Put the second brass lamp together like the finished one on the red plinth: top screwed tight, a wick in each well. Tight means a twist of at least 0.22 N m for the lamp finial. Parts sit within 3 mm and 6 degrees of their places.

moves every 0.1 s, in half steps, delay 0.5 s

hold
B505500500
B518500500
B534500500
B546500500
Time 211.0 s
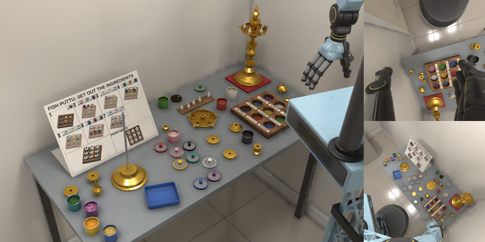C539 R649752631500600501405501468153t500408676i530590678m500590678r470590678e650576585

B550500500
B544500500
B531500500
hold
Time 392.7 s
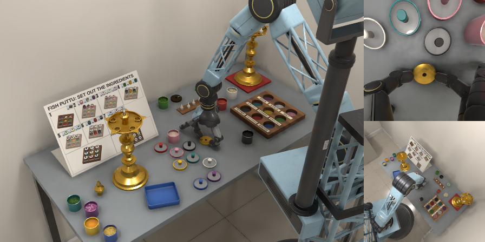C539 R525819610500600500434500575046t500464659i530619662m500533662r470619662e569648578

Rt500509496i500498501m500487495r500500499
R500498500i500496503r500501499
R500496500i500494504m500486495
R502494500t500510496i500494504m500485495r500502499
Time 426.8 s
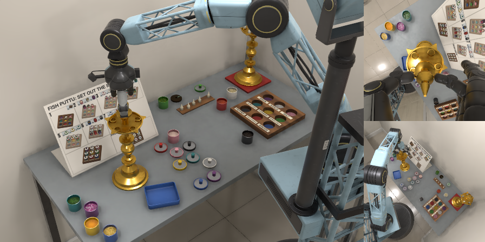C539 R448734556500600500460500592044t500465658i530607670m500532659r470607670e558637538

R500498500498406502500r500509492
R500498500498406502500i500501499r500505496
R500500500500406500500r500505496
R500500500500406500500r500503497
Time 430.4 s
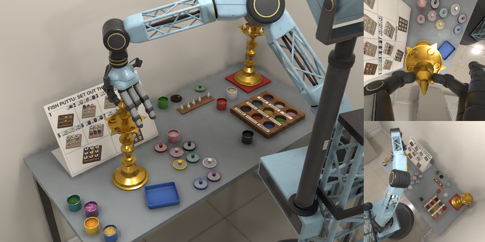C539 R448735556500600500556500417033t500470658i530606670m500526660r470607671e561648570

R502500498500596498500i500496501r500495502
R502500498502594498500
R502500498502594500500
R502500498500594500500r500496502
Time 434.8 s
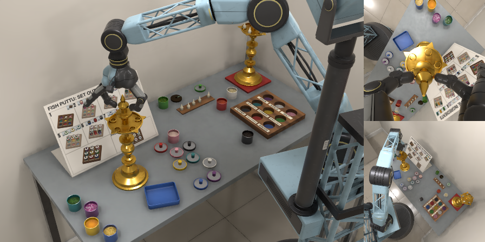C539 R448735557500600500401500513045t500465657i530624658m500533660r470624657e560639547

R500500498498406500500
R500500500500406502500
R502500500500406502500
R502500498500406500500
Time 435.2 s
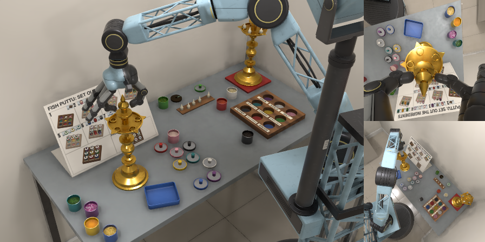C539 R448735557500600500414500448045t500465657i530625657m500533660r470624657e561640553

R500502500500408500500
R500500500498408502500
R502498500498406502500
R502500500500406502500
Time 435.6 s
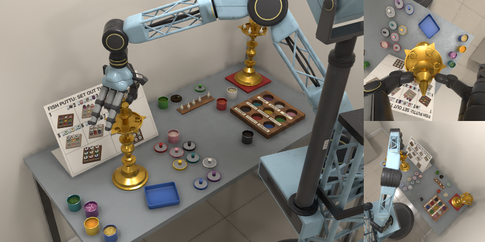C539 R448735556500600500466500406045t500465657i530625657m500533660r470624657e561642560

R500500498500406500500
R502498500500406500500
R500500502498406502500
R502500500498406502500t500502501m500499500
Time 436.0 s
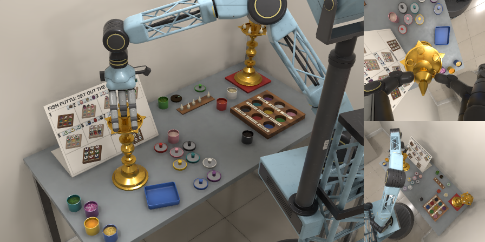C539 R448735556500600500540500408045t500465657i530625657m500533660r470624657e561646566

R502500498500422500500t500506501m500496500
R500500500500442500500t500506500m500495500
R500500500500468500500t500506500m500495500
Rt500499500m500495500
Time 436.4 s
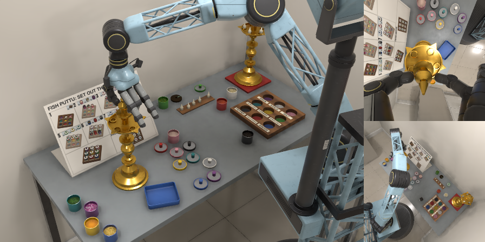C539 R448735556500600500584500446045t500465657i530625657m500533660r470624657e561650573

R502500498500498500500t500500499m500499499
Rt500502499i500496503m500496498r500497503
Rt500505498i500493506m500493497r500493506
R500498500500502500500t500506498i500493506m500492497r500493506
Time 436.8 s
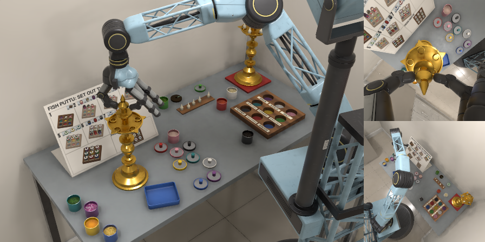C539 R448735556500600500599500488035t500470658i530625657m500528660r470624657e561653577

R502498500500528500500t500507498i500492506m500491497r500492506
R502498500500564500500i500492506r500492506
R502498500502590500500i500492506r500492506e503480474
R500500500502596498500i500492505r500492505
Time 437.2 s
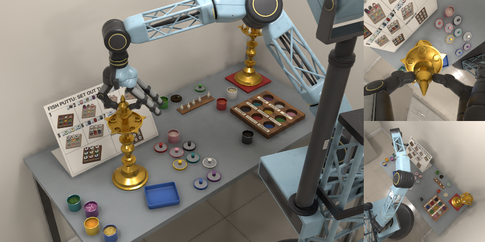C539 R448735556500600500599500489034t500469658i530621660m500526659r470622659e561653577

R500500500500596498500i500492505r500492505
R502498500500598498500i500492505r500492505
R502498500500598500500i500492505r500492505
R502500500502596500500r500493504
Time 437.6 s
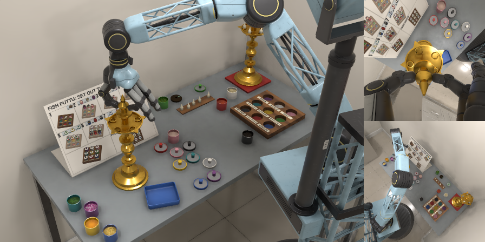C539 R448735556500600500588500453033t500470658i530612667m500526660r470612667e561650574

R502500500502596498500
R502500500500596498500
R502500500500596498500
R504500499500596500500
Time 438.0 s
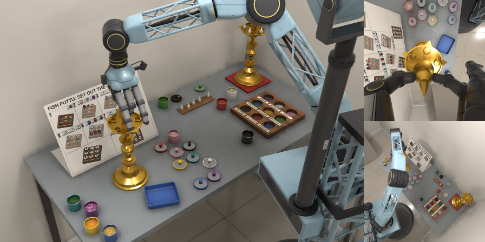C539 R448735556500600500538500407033t500470658i530603673m500526660r470603673e561646567

R502500498502596498500i500500499r500498500
R504500499500596498500
R502500498500592498500t500505498m500493497
R502500498502574500500t500502499i500501500m500498499r500501500
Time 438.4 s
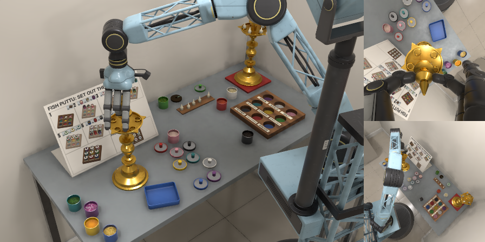C539 R448735557500600500463500407033t500470658i530599675m500526660r470599675e561643560

R502500498502544500500t500499500m500499500r500502500
R503500496500490500500m500501500
R502500498500438502500t500499500i500499501
R500500500500412502500t500499500m500501500
